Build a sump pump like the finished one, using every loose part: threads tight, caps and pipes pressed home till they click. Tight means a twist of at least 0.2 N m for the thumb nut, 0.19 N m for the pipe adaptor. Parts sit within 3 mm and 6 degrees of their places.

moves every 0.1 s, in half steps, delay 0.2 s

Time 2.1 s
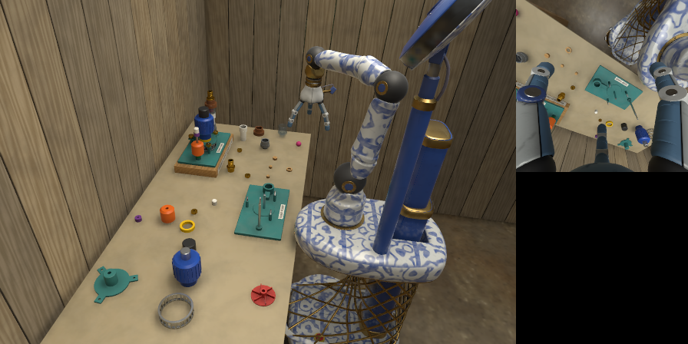C535 R554674588500600500486500401142t500418647i571541647m429541647e601611522

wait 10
R500496500
R500484500e500486500
R500470500e500468500
R500460500e500458500
R500450500e500458500
R500450500e500460500
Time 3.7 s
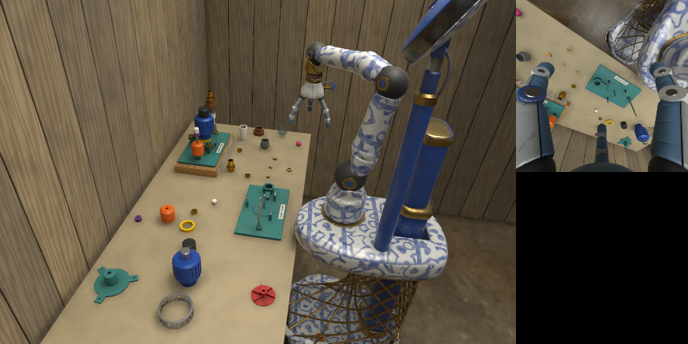C535 R554669588500600500486500401142t500418647i571541647m429541647e601607522

R500458500e500460500
R500460500e500460500
R500462500e500460500
R500460500e500460500
R500458500e500460500
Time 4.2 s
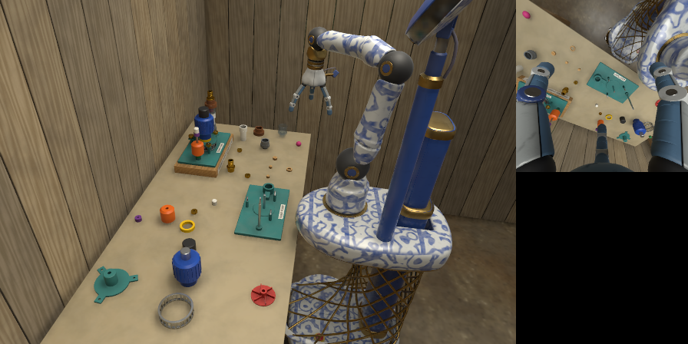C535 R554657588500600500486500401142t500418647i571541647m429541647e601596522

R500460500e500460500
R500462500e500460500
R500464500e500460500
R500472500e500460500
Re500476500
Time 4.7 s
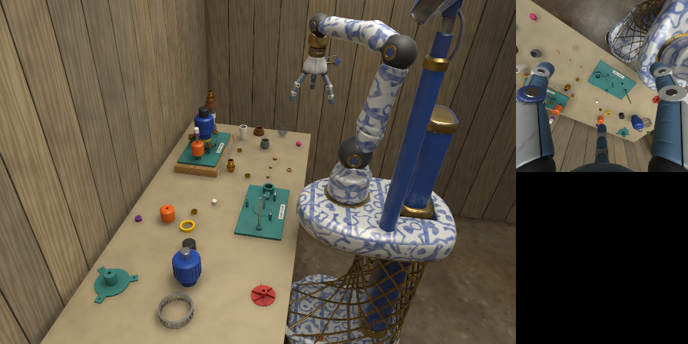C535 R554646588500600500486500401142t500418647i571541647m429541647e601585522

hold
hold
hold
hold
R493478497t500502500i499499500m501499500
R485462491t500507500i494497500m506497500
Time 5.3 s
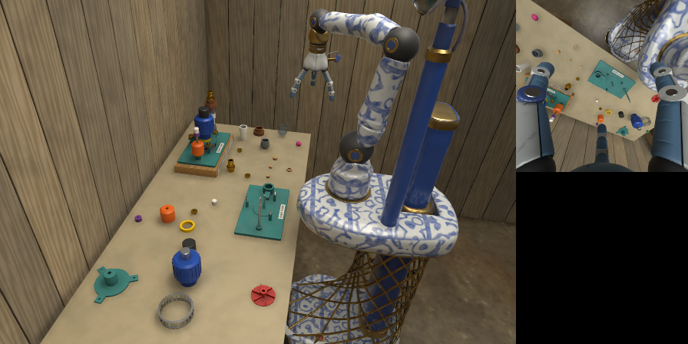C535 R554643588501600499486500401142t500418647i571541647m429541647e601580522

R468484475t500512500i490494500m510494500
R450516458t500511500i490495500m510495500
R431542442500502500500t500508500i491495500m509495500
R420558432t500506500i491495500m509495500
R417564427498502501500t500505500i491495500m509495500
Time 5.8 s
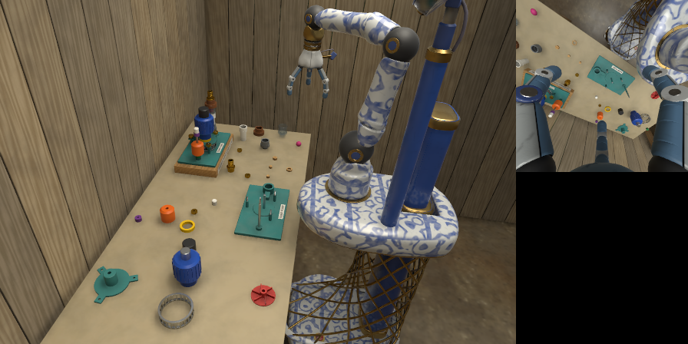C535 R547641583501600500486500401125t500430647i561535647m439535647e601580522

R414564426t500505500i491495500m509495500
R416564430t500506500i491495500m509495500
R419566430499502503500t500508500i491494500m509494500
R423566425t500508500i491494500m509494500
R429568417499502503500t500508500i490494500m510494500
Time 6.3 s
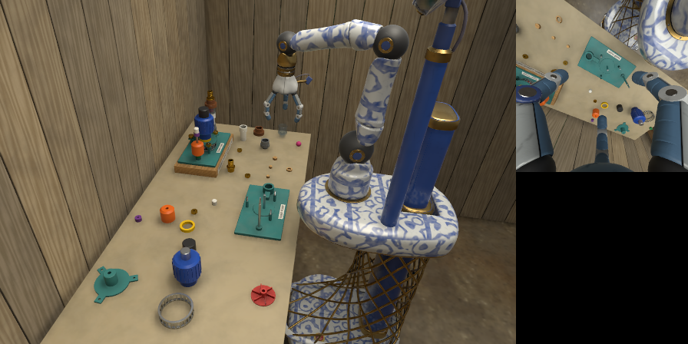C535 R524658563502600500484500401099t500439647i548528647m452528647e592578523

R436570408t500508500i490494500m510494500
R444572405499502503500t500508500i489494500m511494500
R455572401t500510500i489494500m511494500
R464568400498502501500t500512499i495497499m505497499
R475566395t500512499i496498499m504498499
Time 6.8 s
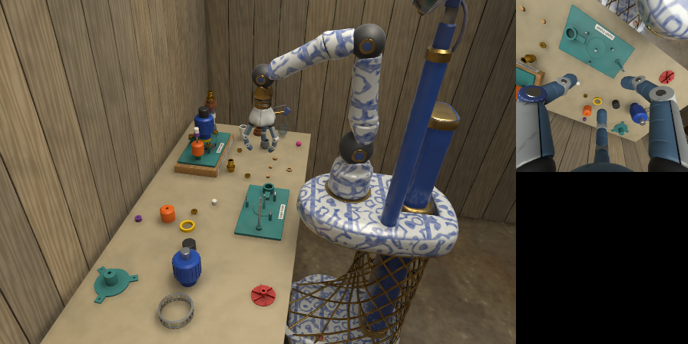C535 R506677540501600500482500402068t500452647i533519647m467519647e576578523

R485568389t500506500
R499566388499502503500t500505499i489494497m511494497
R509562389t500501500i499499500m501499500
R514558386497502502500t500502500i499499500m501500500
R515560385t500511498i491495497m509495497
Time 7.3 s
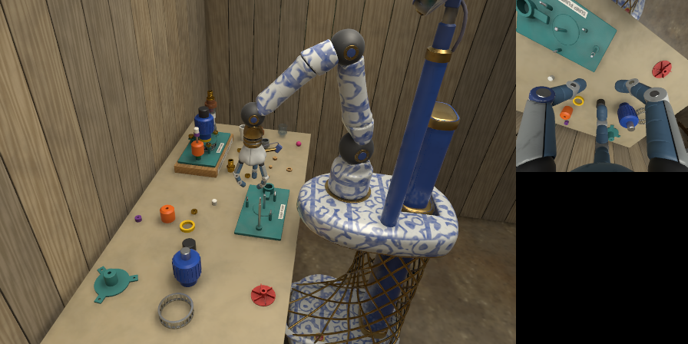C535 R500696511501600501481501402045t500466646i525514646m475514646e561581517

R518560385t500501500i503502501m497502501
R523560385498502501500t500501500
R524560386t500497501i507504502m493504502
R524558386t500500501
R521558390e477542418
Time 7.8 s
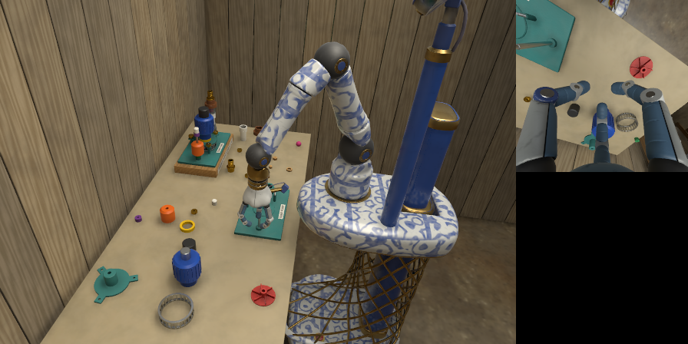C535 R505713479501600500479501402039t500470646i523513646m477513646e550587503

R519562399498502501500
R514578423
R504588453
R499574479
R499548494
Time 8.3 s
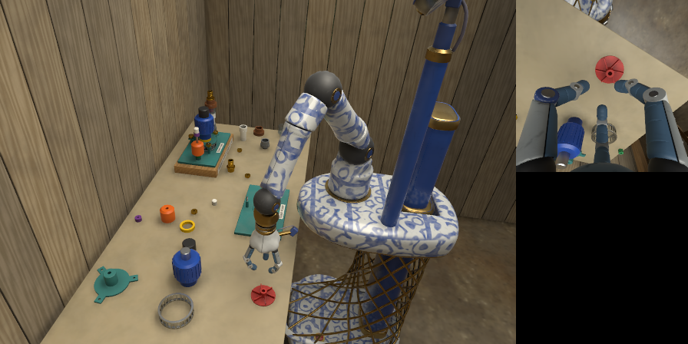C535 R511731452501600501478501402044t500470647i526515646m474515646e542600482

R500528500
R498516501
hold
hold
hold
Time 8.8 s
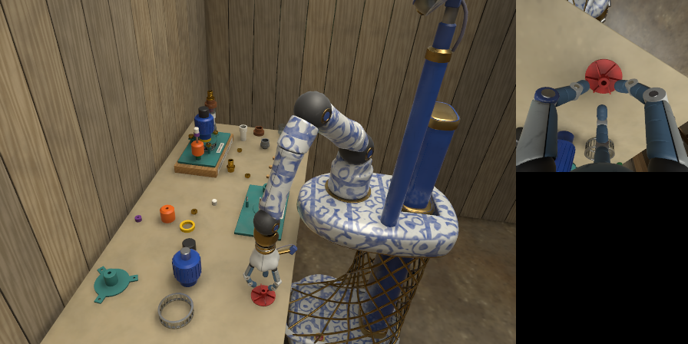C535 R511744449501600500478500402044t500470647i526515646m474515646e537609475

R501520497500498500500
R501540497
R499542498498498501500
R500532500
R502522499
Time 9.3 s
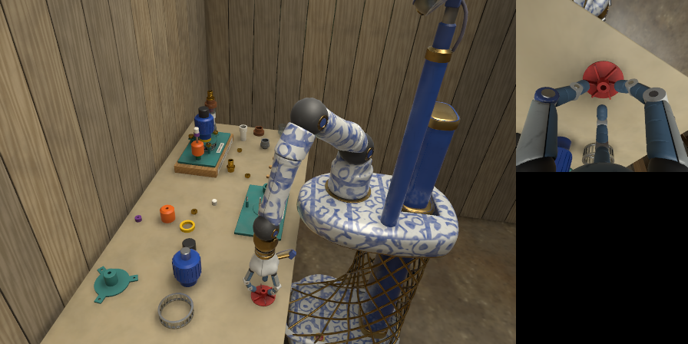C535 R510749449501600500479500402044t500470647i526515646m474515646e535612473

R501514497
hold
hold
hold
Rt500505500i496498500m504498500
hold
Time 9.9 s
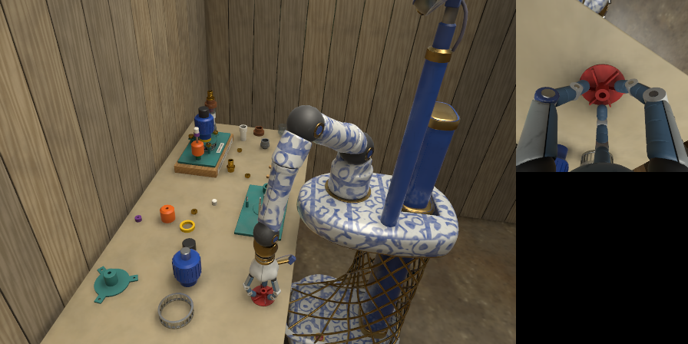C535 R510754448500600499479499402044t500470647i526515646m474515646e533616471

Rt500505500i496498500m504498500
Rt500505500i496498500m504497500
Rt500505500i496498500m504497500
Rt500505500i496497500m504497500
Rt500505500i496497500m504498500
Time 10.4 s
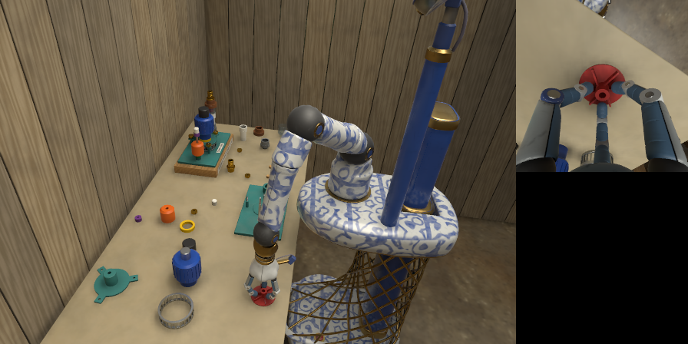C535 R510754448500600499479499402031t500477647i521512646m479512647e533616471

Rt500505500i496497500m504498500
Rt500505500i496498500m504498500
Rt500501500i499500500m504498500
Rm504498500
Rt500503499i498498499m501499499
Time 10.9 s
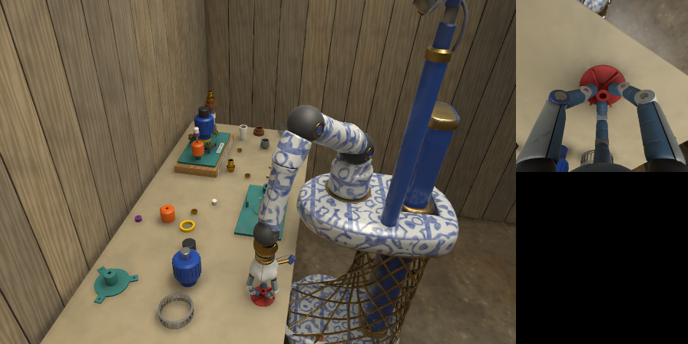C535 R510754448500600499479499402019t500484647i516510647m485509647e533616471

Rt500509496i490493495m508495495
Rt500514494i484490492m513492492
Rt500513494i484490491m514492492
R501488502
R501470502
R501460502m515491492
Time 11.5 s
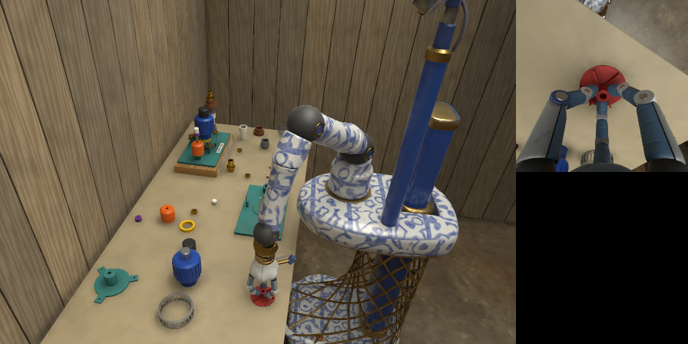C535 R510754448500600499479499402016t500485647i515509646m486508646e533616471

R501462502m515491491
R500474500t500513493i484489491
R500488500
hold
hold
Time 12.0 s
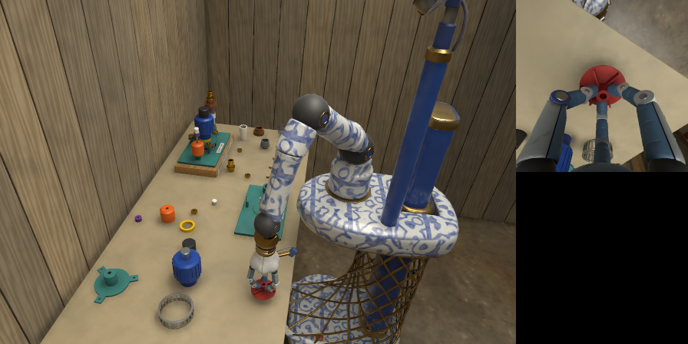C535 R511745449500600499479499402016t500485647i515509646m486508646e536610475

hold
B503505500
B509514500
B516525500
B522533500
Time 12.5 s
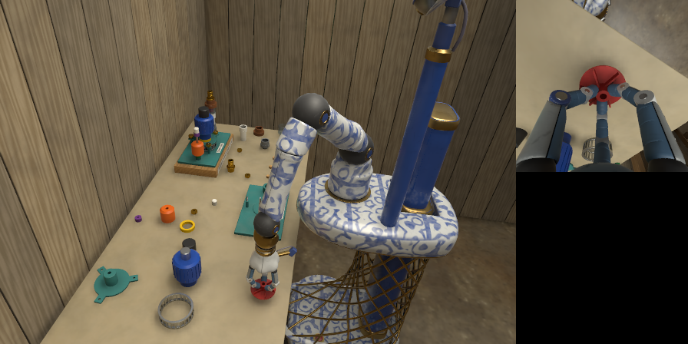C535 R510745447500600499479499402016t500486646i515509646m486508646e535609474

B527540500
B531547501
B533551501
B535553500
B535554500
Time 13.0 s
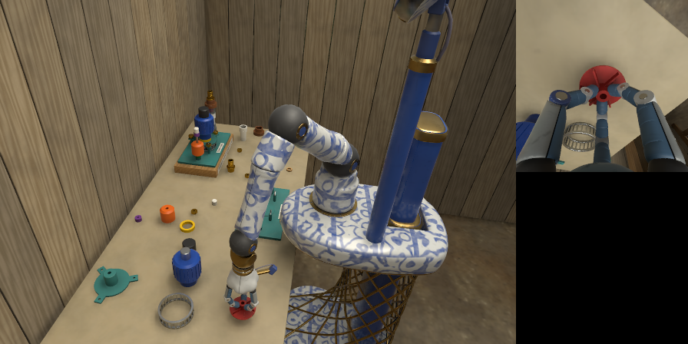C535 R493745428500600499480499402016t500486646i515509646m486508646e520609457

B533551500
B531547500
B527541501
B522534501
B516525500
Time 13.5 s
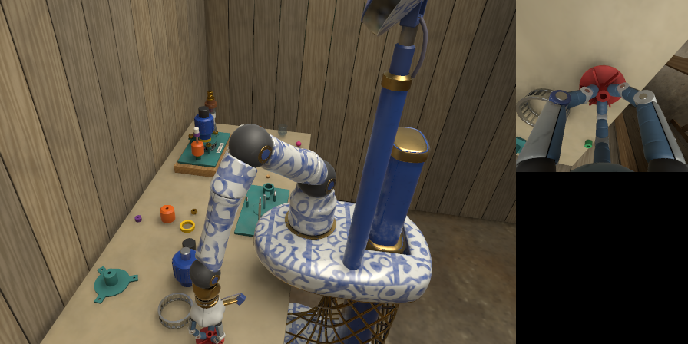C535 R471745403500600499480499402016t500486646i515509646m486508646e498609431

B510515500
hold
hold
hold
hold
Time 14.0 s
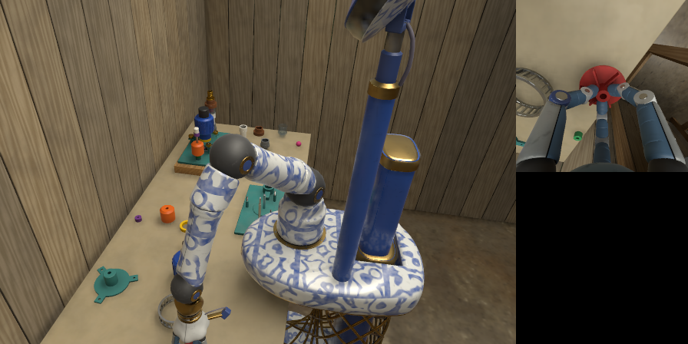C535 R464745394500600499480499402016t500486646i515509646m486508646e489609421

hold
hold
R500470500
R498438504
R498410520500502500500i483488490m517491490
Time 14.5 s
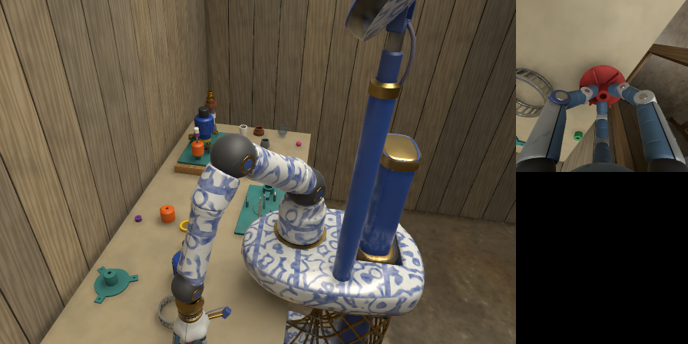C535 R464744395500600499480499402016t500486646i515509646m486508646e489609421

R494394536500504500500t500515492i482486488m519490488
R487396559500508500500i481486487m520489487
R482408582502512499500m519489488
R480434601502514499500i480487487
R480460616502516499500
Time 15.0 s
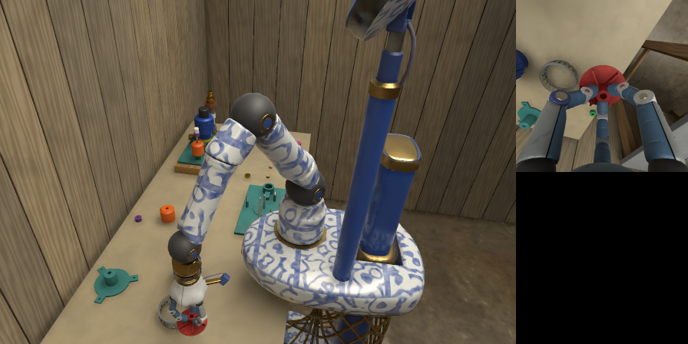C535 R462719405499600498475498403016t500486646i515509646m487508646e499593436

R480482623502518499500
R480494623502518499500
R481498625502518499500
R483498625502518499500
R486498626502518499500
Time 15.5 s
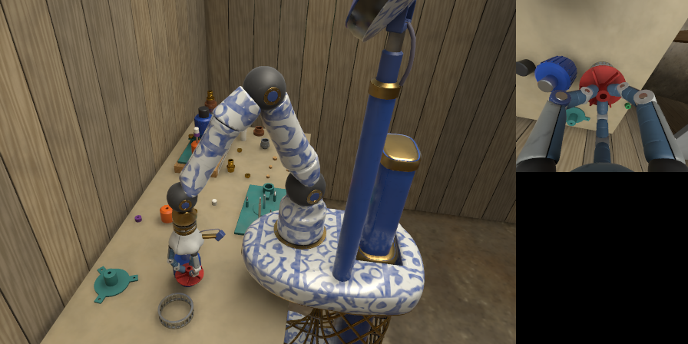C535 R456711436499600498460498408016t500486646i515509646m487508646e505585453

R489498624502520499500
R499500625502520499500
R510500627503520501500m518488488
R522502627503520501500e503500531
R534504624502520499500
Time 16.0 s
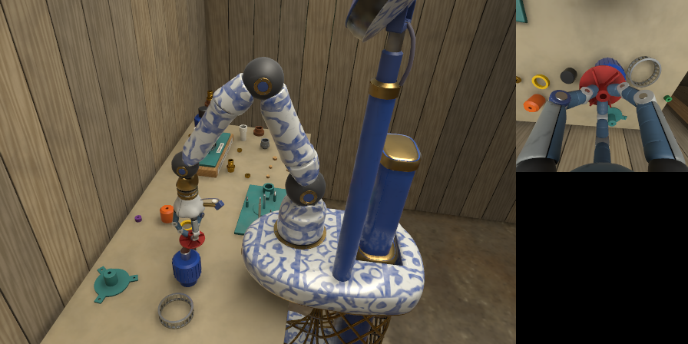C535 R454711471500600498444498417016t500486646i515509646m487508646e505584465

R544504621502522499500
R556504618503522501500
R567502609503520501500
R576500604502520499500
R581500598502520499500
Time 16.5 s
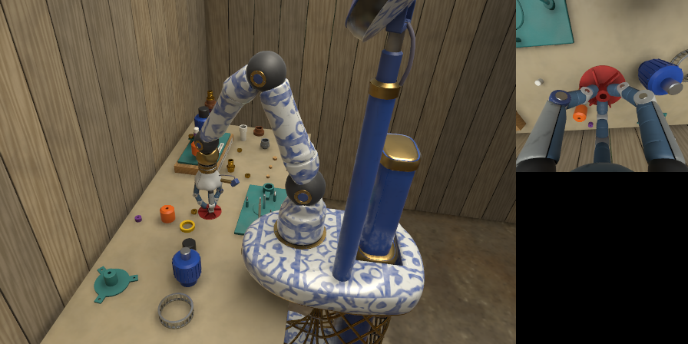C535 R466712504499600498429498429015t500486646i515509646m487508646e507584476

R587500592502520499500i480488488m518487488
R590500588502520499500
R590502588502518499500
R590502588501518497500
R588504586501518497500
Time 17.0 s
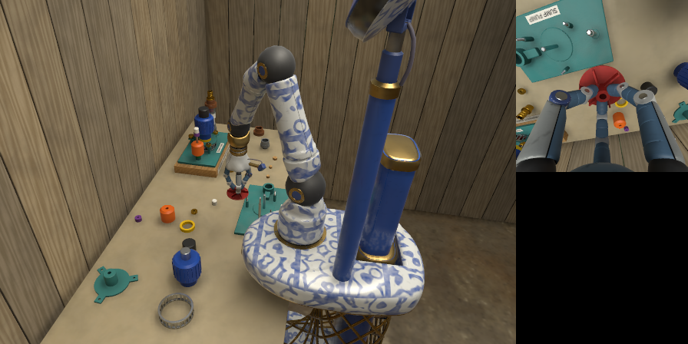C535 R489712530499600498417498444015t500485646i515509646m487508646e513584486

R579526576502518499500
R566550561503514498500
R540566539503508498500
R519568519502504499500
R505552509
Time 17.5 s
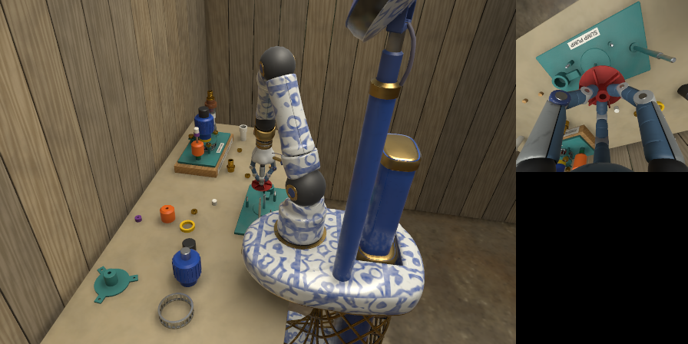C535 R510719549499600498410499457015t500485646i514508646m486508646e514589502

R499532503
R498518501
R498510501t500514494i483490491m516489490
R498504501t500511495i486492493m513491492
hold
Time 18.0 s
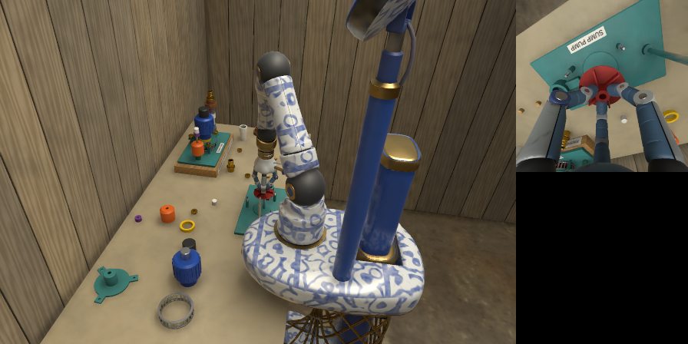C535 R511730551499600499409499458015t500485646i514508646m486508646e512596513

hold
R506506501e497504507
R509512504499500503500e501508513
R507516503e505510516
R503516501e503510512
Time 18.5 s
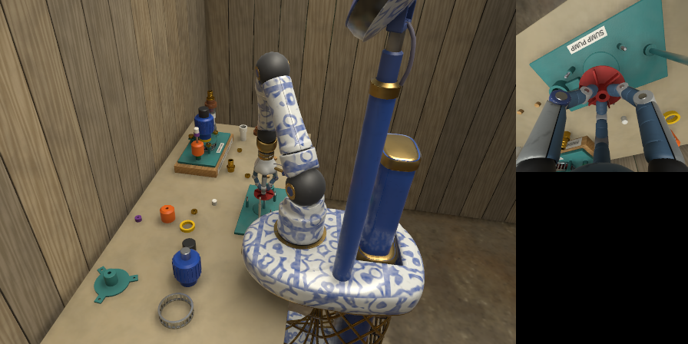C535 R512731551499600499409499458016t500485647i514509646m486507646e512596513

R500508500e500506507
R500502500e499502503
hold
hold
R500518500
R500538500
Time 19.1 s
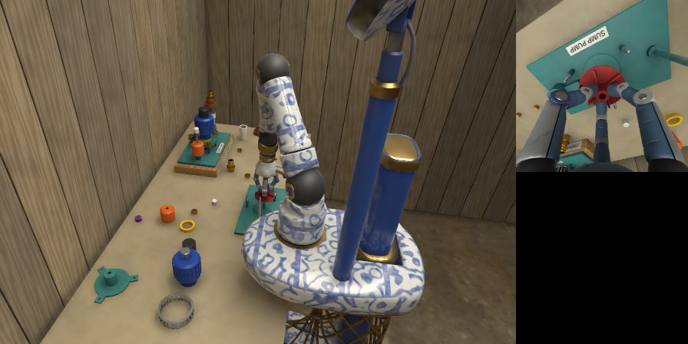C535 R513734552498600499409498458016t500485647i514509646m486507646e512598516

R501550502t500513494i486491492m515491492
R503550501t500514493i484490490m517490490
R500542500t500516492i482488488m518489488
R498532501i481488488m519488488
R498522501
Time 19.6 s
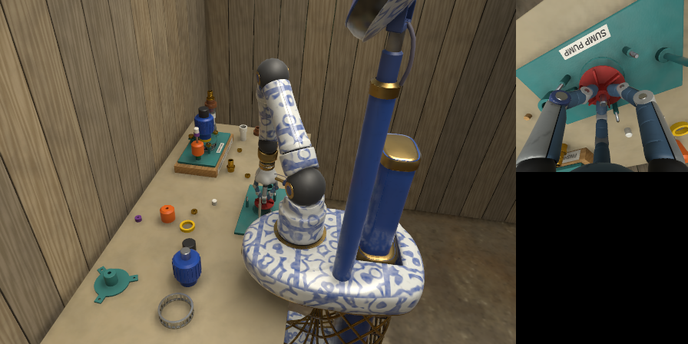C535 R513744552498600498409498458016t500485647i514509646m486508646e513605524

R498516501
R499510503
hold
hold
Rt500508496i490494495m510494495
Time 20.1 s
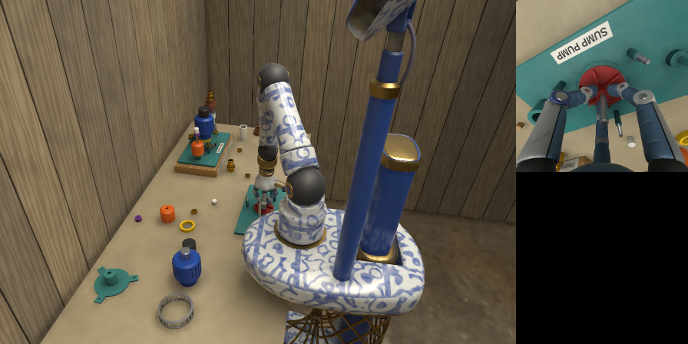C535 R513750552498600499409498458015t500485647i514509646m487508646e513609528

Rt500501500i499500500m501500500
Rt500499500i501500500m499500500
Rt500498500i501500500m498501500
Rt500498500i501500500m498501500
R500500500t500497500i501501500m498501500
Rt500490500i507504499m493504500
Rt500482499i513507499m488507500
Rt500478499i515509500m484509501
Rt500482500i515509501m483510501
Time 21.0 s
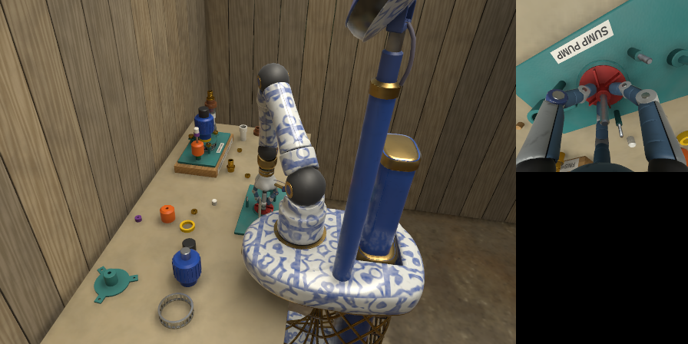C535 R512750552498600499409498458025t500480647i519511647m483510646e513610528

Rt500485500i515509500m483510500
Rt500486501i516509500m483510500
Rt500485500i516509499m484510499
Rt500483500i516509500m484509500
Rt500483500i516509500m484509500
